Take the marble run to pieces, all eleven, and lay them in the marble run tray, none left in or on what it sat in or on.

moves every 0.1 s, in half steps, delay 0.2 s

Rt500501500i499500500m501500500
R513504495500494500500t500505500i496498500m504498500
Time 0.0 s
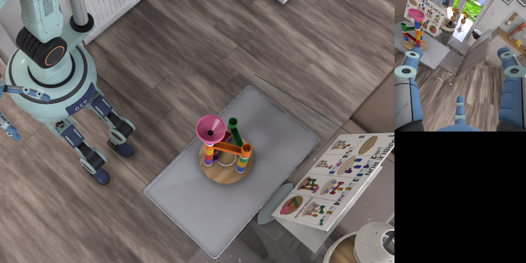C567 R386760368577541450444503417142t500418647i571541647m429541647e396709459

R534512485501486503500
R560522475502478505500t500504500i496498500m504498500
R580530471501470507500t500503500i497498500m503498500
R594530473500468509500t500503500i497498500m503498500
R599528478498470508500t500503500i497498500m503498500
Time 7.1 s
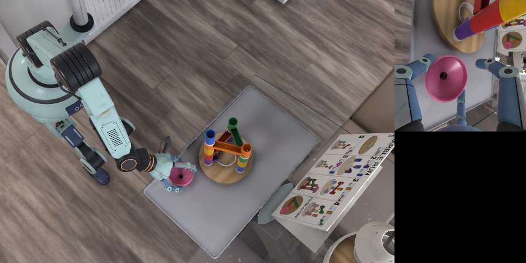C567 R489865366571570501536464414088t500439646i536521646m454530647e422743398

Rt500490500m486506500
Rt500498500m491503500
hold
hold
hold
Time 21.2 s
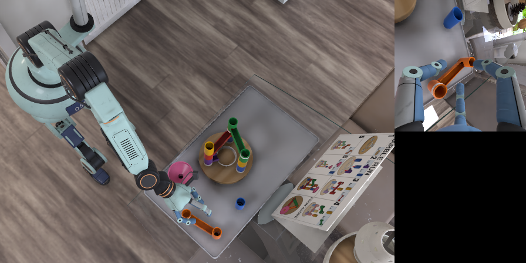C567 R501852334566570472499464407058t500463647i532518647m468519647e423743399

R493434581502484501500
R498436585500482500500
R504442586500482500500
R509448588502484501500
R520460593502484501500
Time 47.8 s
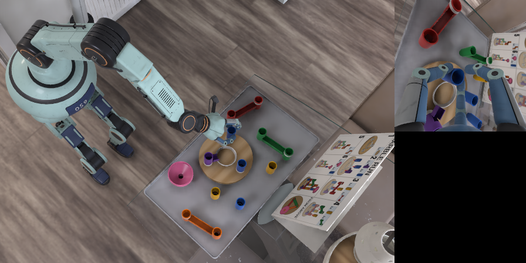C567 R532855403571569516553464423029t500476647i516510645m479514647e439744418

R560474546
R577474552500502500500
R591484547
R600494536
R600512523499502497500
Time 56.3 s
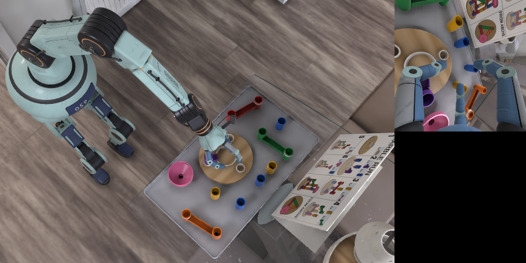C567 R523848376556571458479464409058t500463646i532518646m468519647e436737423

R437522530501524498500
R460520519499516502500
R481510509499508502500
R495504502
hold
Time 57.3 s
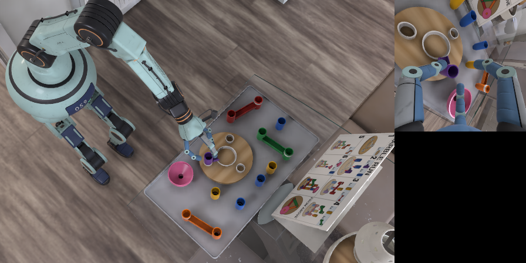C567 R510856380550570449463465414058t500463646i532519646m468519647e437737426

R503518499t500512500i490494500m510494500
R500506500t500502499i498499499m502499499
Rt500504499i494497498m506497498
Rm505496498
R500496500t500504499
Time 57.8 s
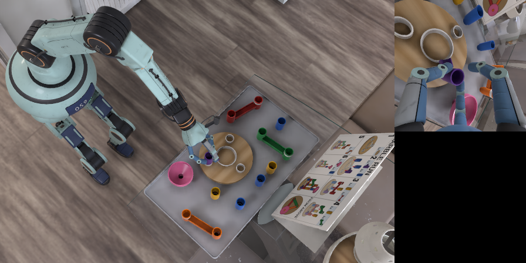C567 R511861379550570450463465414036t500474646i522513646m477514646e440741424

R500490500t500504499
R500478500
R500464500i499499500m504496499
R500466500t500504499
hold
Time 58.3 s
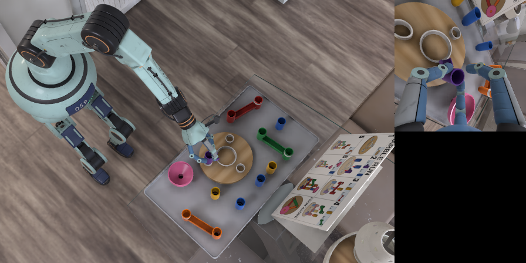C567 R511857379550570450463465414031t500475646i518510645m479513646e438738425

hold
hold
hold
R490492480
R479486455
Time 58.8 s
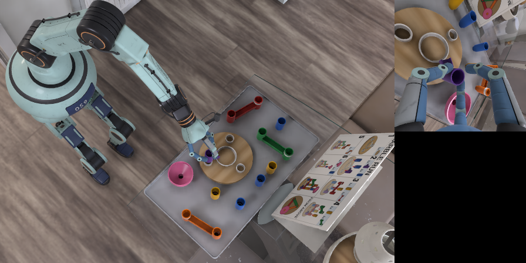C567 R511855379550570450463465414030t500476646i517510645m479513647e437737426

R470488433500502500500
R465492419500506500500
R463502414500516500500
R462516416500522500500
R467532420498524499500
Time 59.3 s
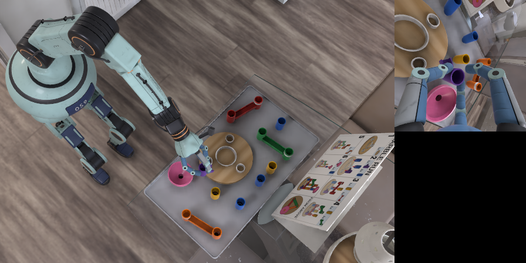C567 R504853361547571447458465416030t500476646i517510645m479513647e432736418

R468544427499524502500m503494498
R477550450499520502500
R488546474498512499500
R496534489
R499522497t500503499m503497498
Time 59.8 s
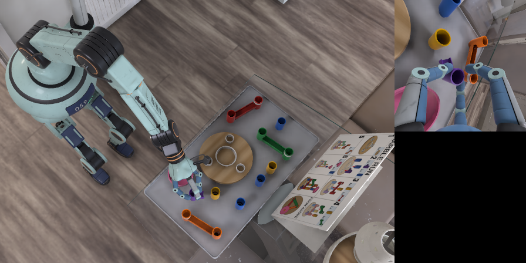C567 R497864345537570439444465425030t500475646i517510645m479513647e436746410

R500512500t500501500m501499500
Rt500499500i501501500m499501500
Rt500496500i503502500m497501500
R500502500t500494500i505503500m495502500
Rt500488500i512507501m489505500
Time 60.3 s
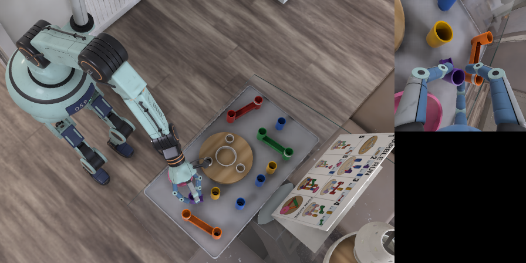C567 R497867345537570439443464426033t500474646i518510645m478514647e437748409

Rt500491500i512507501m491504500
Ri510506501
Ri505503501m498501500
R500496500
R499474502
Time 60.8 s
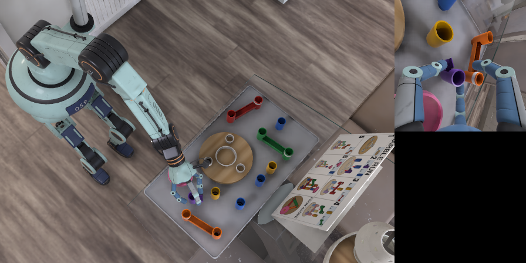C567 R497867345537570439443464426057t500463646i531518646m468518647e437749409

R495448506i501500500
R489420519
R482406534t500494500i506503500m495503500
R474404545t500482500i516509500m484509500
R468412554t500471500i525515500m475515500
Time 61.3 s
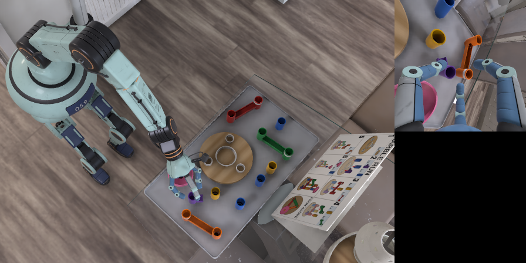C567 R494851348537570439443464426059t500462646i533519646m468519647e430736415

R470430550t500464500i532519500m468518500
R476450542t500471500i524514500
R487474523t500483500i516510499m483509499
Ri507504499
R500502500t500497500
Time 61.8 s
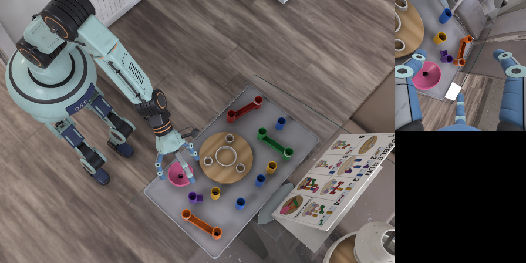C567 R488834360537570439443464426142t500420647i568539647m432539647e418723426

Rt500499500
hold
hold
hold
hold
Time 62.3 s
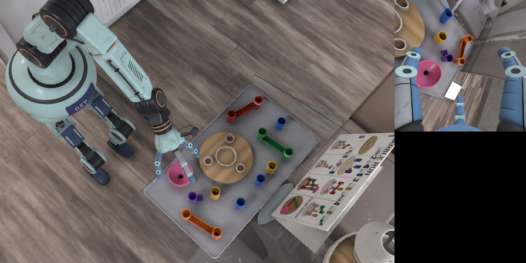C567 R487835360537570439443464426142t500418647i571541646m429541647e418723426

hold
hold
hold
hold
hold
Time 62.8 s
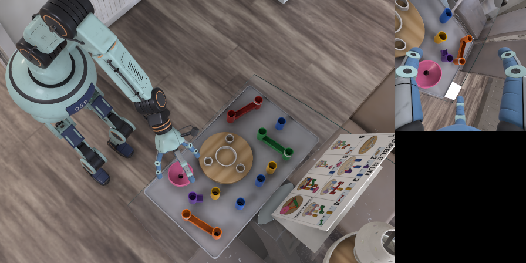C567 R488835360537570439443464426142t500418647i571541646m429541647e418723426

done
